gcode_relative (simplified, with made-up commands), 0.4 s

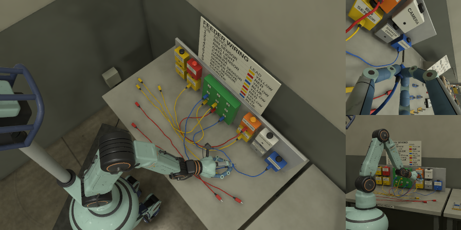R 410 -366 194, 66 -63 -40, -45 -77 46, 4, tips 0 -14 145, 3 2 141, -8 9 145. Base. Camera 96 -373 1343, 28 28 -92, 63 -78 -5

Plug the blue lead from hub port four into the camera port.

G91 G1 X46.8 Y-19.6 Z10.7 A-1.5 B-1.5 C15.4 S14.7
